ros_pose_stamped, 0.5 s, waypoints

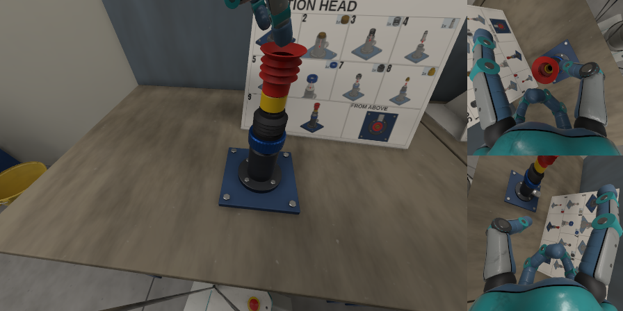R 398 -181 284, 18 68 -71, 97 -25 0, 56, tips 0 -35 123, 87 0 115, 0 34 123, 17 0 79. L 362 44 268, 13 -44 -89, -94 -35 4, 60, tips 0 37 123, 88 0 115, 0 -37 123, 17 0 79. Base. Head 16 48. Camera 152 22 303, 64 18 -74, 27 -96 0
right_pose: {position: {x: 0.3982, y: -0.1812, z: 0.2842}, orientation: {x: -0.732, y: -0.564, z: -0.302, w: 0.235}}
right_gripper: {position: 0.0557}
right_thumb: {thumb_x: 0.0000, thumb_y: -0.0347, thumb_z: 0.1228}
right_index: {index_x: 0.0874, index_y: 0.0000, index_z: 0.1150}
right_middle: {middle_x: 0.0000, middle_y: 0.0344, middle_z: 0.1230}
right_ring: {ring_x: 0.0174, ring_y: 0.0000, ring_z: 0.0793}
left_pose: {position: {x: 0.3622, y: 0.0437, z: 0.2680}, orientation: {x: 0.801, y: -0.550, z: 0.183, w: 0.151}}
left_gripper: {position: 0.0600}
left_thumb: {thumb_x: 0.0000, thumb_y: 0.0368, thumb_z: 0.1234}
left_index: {index_x: 0.0878, index_y: 0.0000, index_z: 0.1151}
left_middle: {middle_x: 0.0000, middle_y: -0.0365, middle_z: 0.1229}
left_ring: {ring_x: 0.0172, ring_y: 0.0000, ring_z: 0.0791}
base: {forward: 0.0000, left: 0.0000, turn_left: 0.000}
head: {pan: 0.278, tilt: 0.837}

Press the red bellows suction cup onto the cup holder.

right_pose: {position: {x: 0.3984, y: -0.1815, z: 0.2841}, orientation: {x: -0.732, y: -0.564, z: -0.302, w: 0.236}}
right_thumb: {thumb_x: 0.0000, thumb_y: -0.0349, thumb_z: 0.1220}
right_index: {index_x: 0.0874, index_y: 0.0000, index_z: 0.1153}
right_middle: {middle_x: 0.0000, middle_y: 0.0338, middle_z: 0.1234}
right_ring: {ring_x: 0.0173, ring_y: 0.0000, ring_z: 0.0799}
left_pose: {position: {x: 0.3646, y: 0.0311, z: 0.2767}, orientation: {x: 0.847, y: -0.529, z: 0.044, w: 0.043}}
left_gripper: {position: 0.0699}
left_thumb: {thumb_x: 0.0000, thumb_y: 0.0417, thumb_z: 0.1234}
left_index: {index_x: 0.0420, index_y: 0.0000, index_z: 0.1237}
left_middle: {middle_x: 0.0000, middle_y: -0.0415, middle_z: 0.1239}
left_ring: {ring_x: -0.0421, ring_y: 0.0000, ring_z: 0.1234}
base: {forward: 0.0000, left: 0.0001, turn_left: 0.000}
